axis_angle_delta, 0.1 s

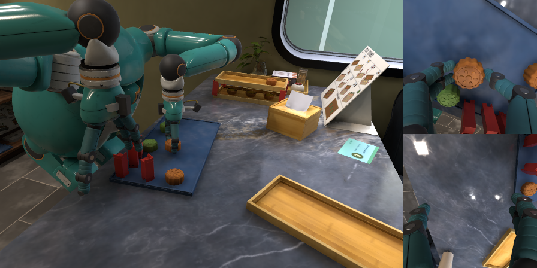R 382 -419 187, 0 0 -100, 0 100 0, 126, tips 0 -75 146, 12 74 147, -12 74 147. L 351 -86 46, 0 0 -100, 51 -86 0, 43, tips 0 30 145, 12 -30 147, -12 -30 147. Base. Camera 668 -775 472, -28 84 -46, 94 33 4

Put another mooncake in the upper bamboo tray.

right position: 0.0 0.0 0.0
left position: 0.0 0.3 4.1; rotation: 0.95 0.27 -0.17 0.1; gripper: 2.9; thumb: 0.0 -0.6 -0.1; index: 0.0 0.6 -0.1; middle: 0.0 0.5 -0.1
base: 0.0 0.0 0.0
